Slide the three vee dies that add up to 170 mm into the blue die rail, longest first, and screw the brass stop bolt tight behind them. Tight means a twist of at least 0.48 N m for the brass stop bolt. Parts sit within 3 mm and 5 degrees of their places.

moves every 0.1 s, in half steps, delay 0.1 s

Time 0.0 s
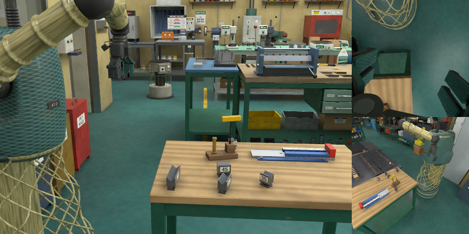C517 R440569624500600500540500592112e443493506

hold
B500500503
B500500510
B500500520
R500500502 B500500530
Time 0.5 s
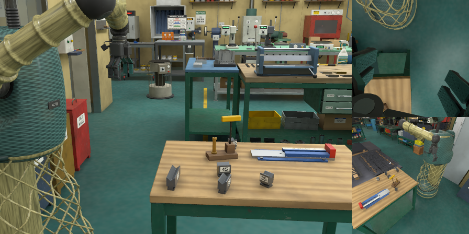C517 R439569626500600500538500593112e443493507

B500500539
R498500502 B500500548
B500500556
B500500563
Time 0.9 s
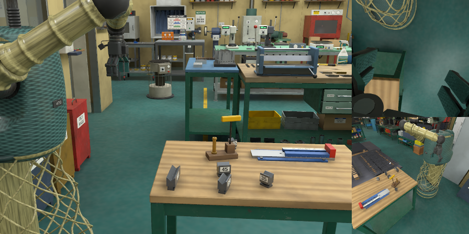C517 R433569639500600500526500597112e451493519

B500500569
B500500574
R498500502 B500500578
B500500580
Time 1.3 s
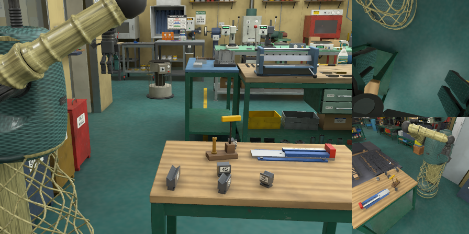C517 R419569658500600500505500600112e462493544

B500500582
B500500582
B500500580
B500500577
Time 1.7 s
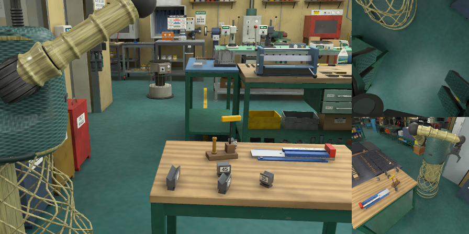C517 R399570676500600500481500598112e468493575

B500500574
B500500570
B500500563
B500500556
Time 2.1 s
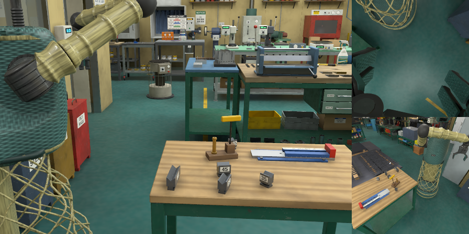C517 R378570687500600500460500592112e467493605

B500500548
R502500498 B500500539
B500500529
B500500519
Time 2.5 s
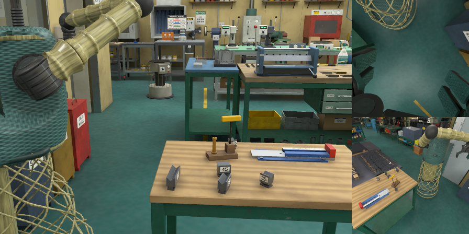C517 R364570691500600500448500586112e463493623

R502498500 B500500510
B505500503
B515500500
R504502501 B528500499
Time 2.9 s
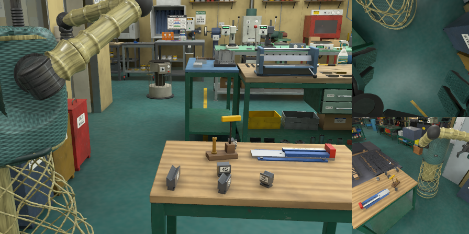C517 R362569692500600500446500584112e462493628

B541500499
B551500499
B557500499
B561500499
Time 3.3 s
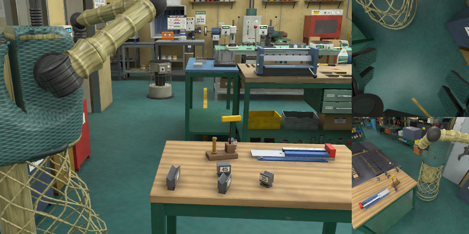C517 R378570703500600500446500584112e476493637

B561500499
B558500499
B550500499
B540500500
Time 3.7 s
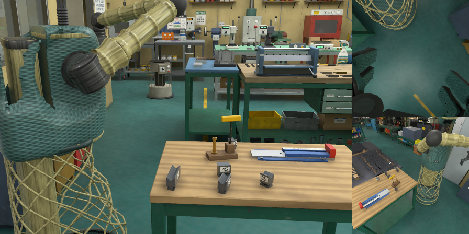C517 R400570716500600500446500584112e497493650

B528500500
B514500500
B505500495
B503500486
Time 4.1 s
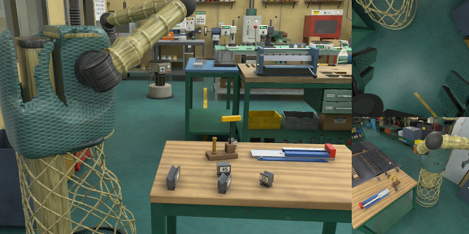C517 R409570722500600500446500584112e508493657

B504500473
R506500501 B506500462
B508499451
B510499441
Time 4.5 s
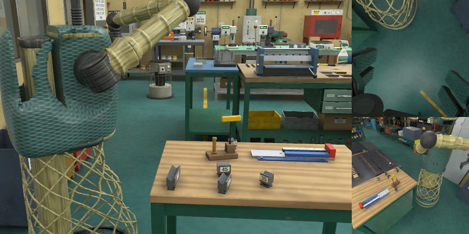C517 R420570720500600500454500589112e512493649

B511499434
R502500500 B513499429
B514499424
B514499421
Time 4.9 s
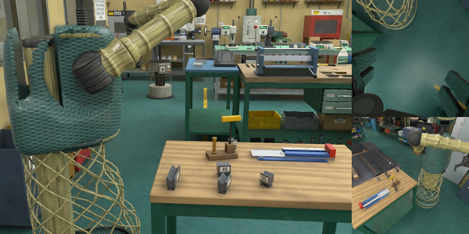C517 R445569713500600500473500596112e521493625

B514499422
B514499424
B513499428
B512499434
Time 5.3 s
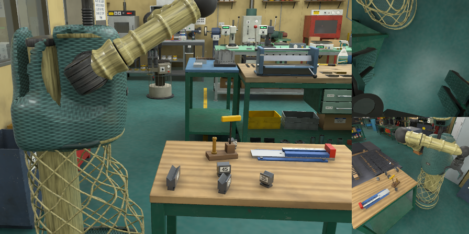C517 R472569698500600500496500600112e525493596

B511499442
B509499452
B507499462
R498500502 B505499473
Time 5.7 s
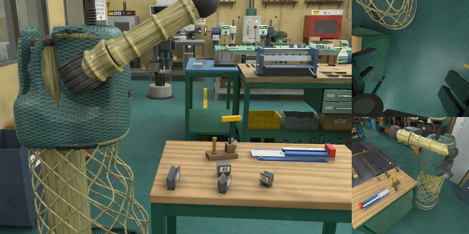C517 R488569685500600500512500599112e524493573

B503500485
R496500503
hold
hold
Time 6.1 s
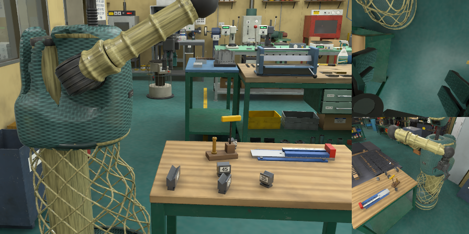C517 R491569681500600500516500599112e523493567

hold
hold
R504500487500504500500
R509502472500508500497
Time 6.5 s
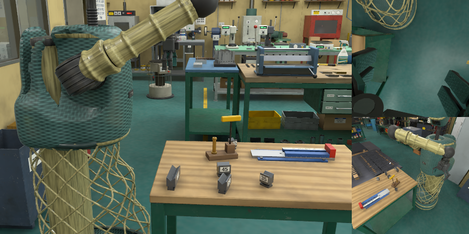C517 R491570681500600500516500599112e523493567

R515504448500512500500
R519506431500516500497
R527510417500520500500
R531514408500524500500
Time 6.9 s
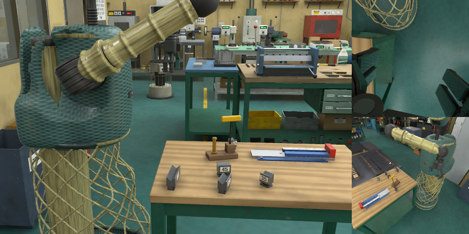C517 R495571669500600500526500596106e523492556

R533514404500526500497
R534512402498528500494
R534510402498528500500
R532510400498526500500
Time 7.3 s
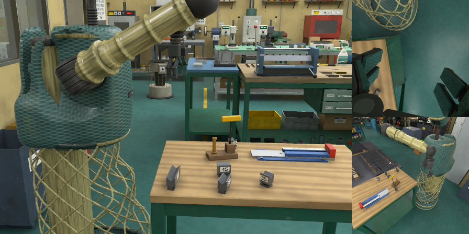C517 R502574648500600501545499589100e520493534

R527510397498526500500
R525510397498526500495
R524512400500526500500
R522516402500526500497
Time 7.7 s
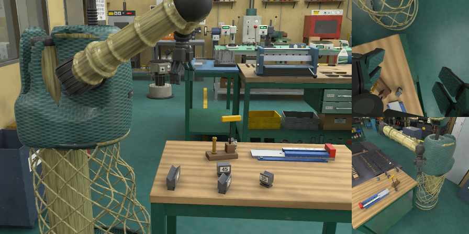C517 R507576626500600501561499579095e513495511

R518516401498526500500
R515516397498526500500
R511516396498526500497
R508518395498526500494e434528403
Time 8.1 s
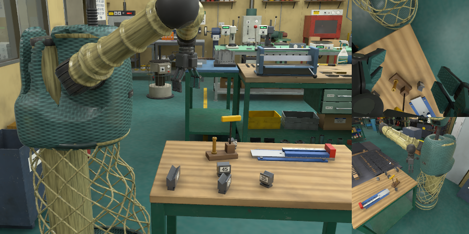C517 R511580604500600501576499565090e502499489

R504524395498526500500e433536407
R503528400498526500500e433538415
R499526400498526498497e425538417
R493526398498526500495
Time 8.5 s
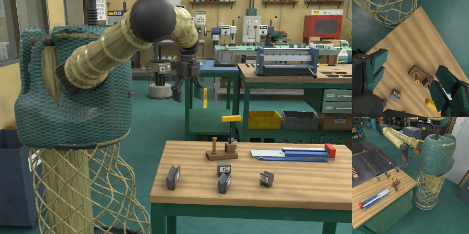C517 R512585582500600501587500549083e487506468

R486526397498526500500
R482526397498526500497
R482526397498528500500
R482528397498528500497
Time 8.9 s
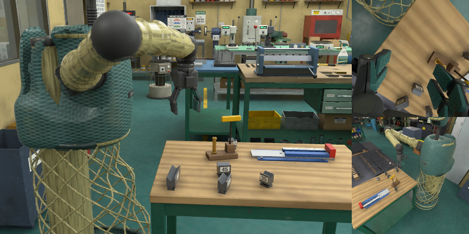C517 R508591560500600501595500531078e467516451

R480530396498526498500e390566438
R478530396498526498497e385572445
R478530396498526500500
R481530400498526500500
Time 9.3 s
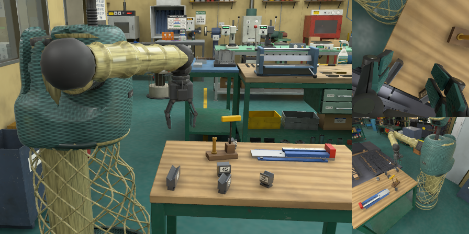C517 R504597538500600501599499512071e442530437

R484538405498526500500
R486548415496526501496
R490556437496522501500
R492558459498518500500
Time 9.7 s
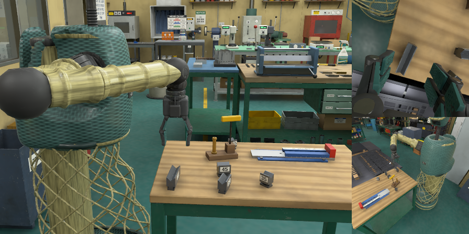C517 R500607518500600501600500493067e419544431

R496548478498514500500
R497536493498510500500
R498518500
hold
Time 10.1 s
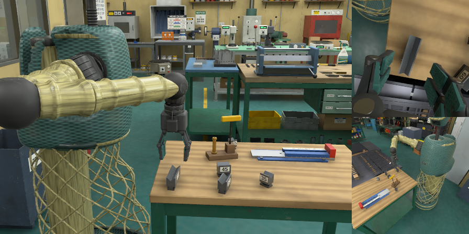C517 R499616514500600500599500484067e413550430

hold
R500500500
R500500500500502500500
R500504502500502500497
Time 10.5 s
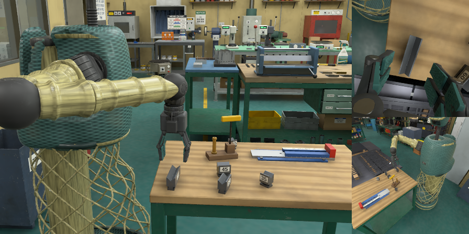C517 R498617514500600500599500483067e413550430

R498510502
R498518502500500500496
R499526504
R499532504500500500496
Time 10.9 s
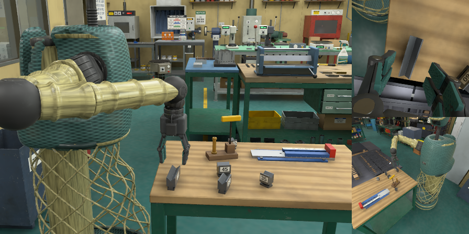C517 R498619514500600500598500483062e413550430

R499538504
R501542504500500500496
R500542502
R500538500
